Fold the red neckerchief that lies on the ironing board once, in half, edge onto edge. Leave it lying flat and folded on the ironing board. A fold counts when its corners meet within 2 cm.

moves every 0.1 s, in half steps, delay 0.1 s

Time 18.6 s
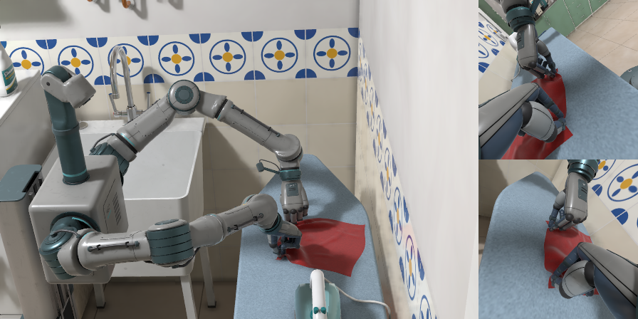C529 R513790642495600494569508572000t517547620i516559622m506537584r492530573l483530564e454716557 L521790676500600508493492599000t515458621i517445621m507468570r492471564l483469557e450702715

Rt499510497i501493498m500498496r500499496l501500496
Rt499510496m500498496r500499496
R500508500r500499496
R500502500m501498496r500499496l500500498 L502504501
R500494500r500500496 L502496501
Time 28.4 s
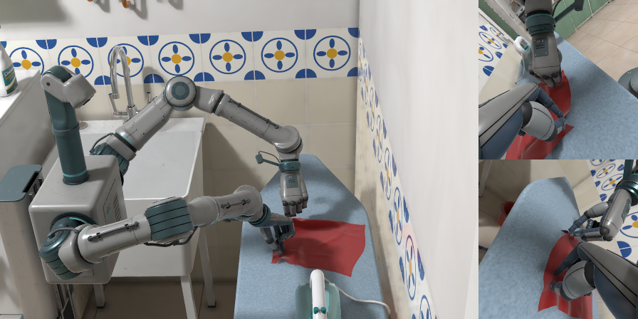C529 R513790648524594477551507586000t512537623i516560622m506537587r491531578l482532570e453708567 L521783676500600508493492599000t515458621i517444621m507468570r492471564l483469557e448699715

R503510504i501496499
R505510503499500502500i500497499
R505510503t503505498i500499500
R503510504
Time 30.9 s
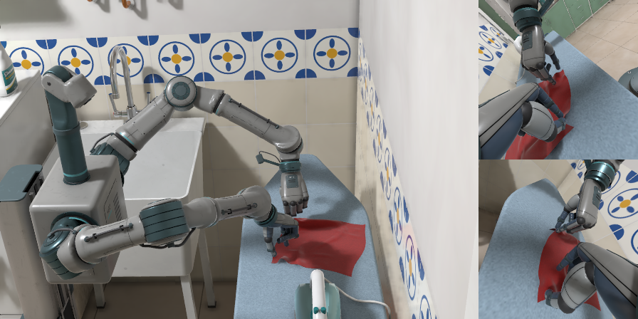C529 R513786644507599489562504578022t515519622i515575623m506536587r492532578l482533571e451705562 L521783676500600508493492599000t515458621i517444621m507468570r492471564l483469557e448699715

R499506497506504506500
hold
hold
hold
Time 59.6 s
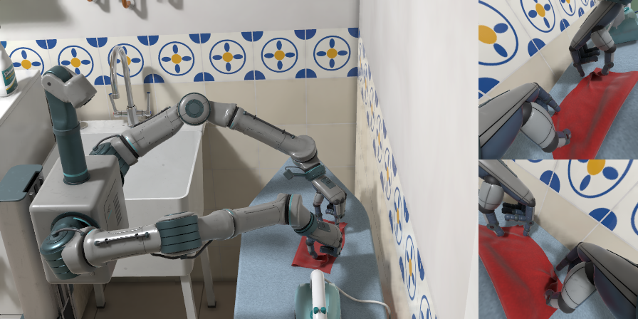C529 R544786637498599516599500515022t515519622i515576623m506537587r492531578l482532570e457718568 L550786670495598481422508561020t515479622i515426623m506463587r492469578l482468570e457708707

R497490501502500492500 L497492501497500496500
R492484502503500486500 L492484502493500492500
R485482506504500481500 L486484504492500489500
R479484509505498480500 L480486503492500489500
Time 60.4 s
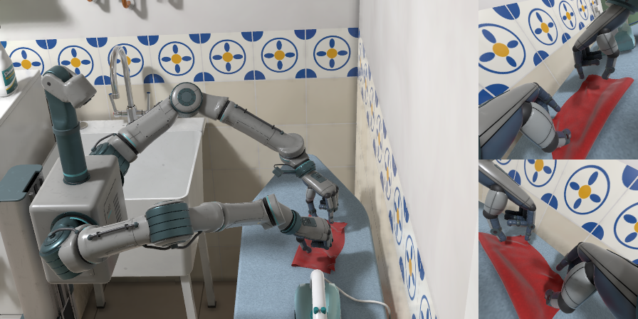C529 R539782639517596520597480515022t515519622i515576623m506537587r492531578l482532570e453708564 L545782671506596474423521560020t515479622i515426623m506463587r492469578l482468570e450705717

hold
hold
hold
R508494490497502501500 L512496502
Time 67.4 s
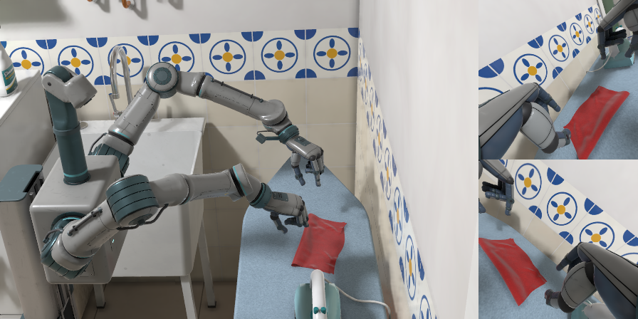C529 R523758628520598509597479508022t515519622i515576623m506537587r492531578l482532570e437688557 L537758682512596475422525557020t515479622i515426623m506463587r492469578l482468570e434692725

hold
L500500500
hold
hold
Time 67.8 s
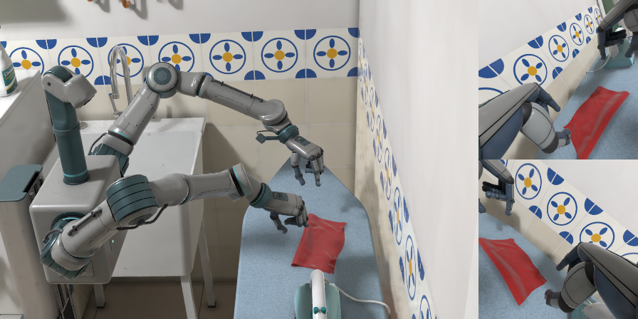C529 R523757628520598509597479508022t515519622i515576623m506537587r492531578l482532570e437688557 L537757682512596475422525557020t515479622i515426623m506463587r492469578l482468570e434692725

hold
hold
hold
hold
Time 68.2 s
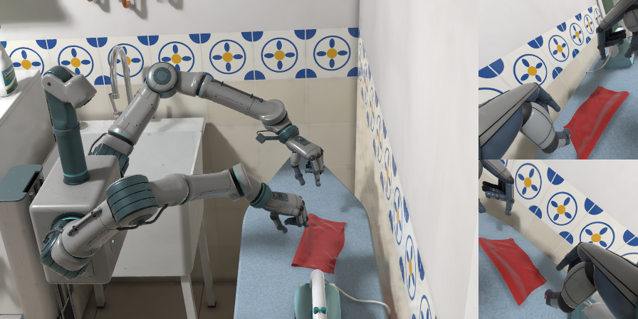C529 R523758628520598509598479508022t515519622i515576623m506537587r492531578l482532570e437688557 L537757682512596475422525557020t515479622i515426623m506463587r492469578l482468570e434692725

hold
hold
hold
hold
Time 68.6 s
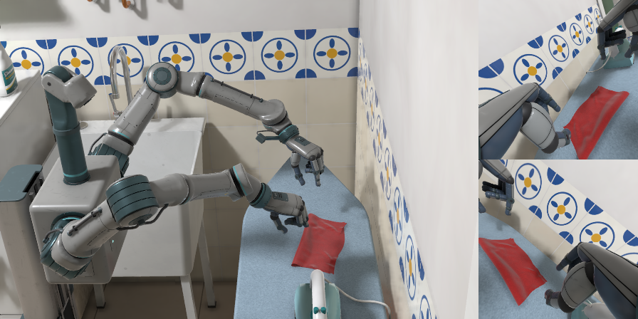C529 R523758628520598509598479508022t515519622i515576623m506537587r492531578l482532570e437688557 L537757682512596475422525557020t515479622i515426623m506463587r492469578l482468570e434692725

done
